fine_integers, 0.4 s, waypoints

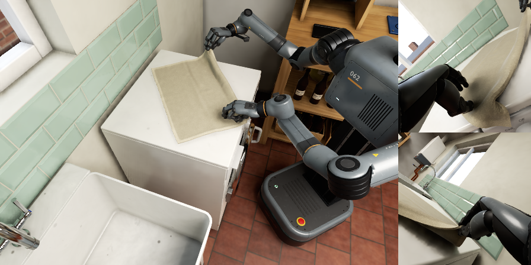R 334 -702 75, 74 6 -67, 67 4 74, 0, tips 16 36 125, 24 51 125, 6 48 125, -14 43 56. L 430 -275 28, 31 -27 -91, -70 58 -42, 35, tips 17 -22 123, 26 -73 125, 6 -74 124, -13 -40 67. Camera 832 294 825, -24 -56 -80, -91 42 -2
33372,-70233,7477,16807,17965,8082,0,1649,3564,12523,2382,5104,12497,560,4801,12512,-1353,4251,5636,43002,-27533,2817,-12328,26365,-5777,3511,1748,-2201,12309,2591,-7315,12479,560,-7410,12439,-1311,-4020,6655

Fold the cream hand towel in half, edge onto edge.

33474,-70280,7757,16942,18099,7963,0,2151,7316,10824,2285,3549,11713,560,3312,11601,-1342,4255,5627,43018,-27582,2749,-12323,26362,-5752,3870,1548,-1801,12408,2600,-7310,12481,560,-7393,12434,-1330,-4092,6635
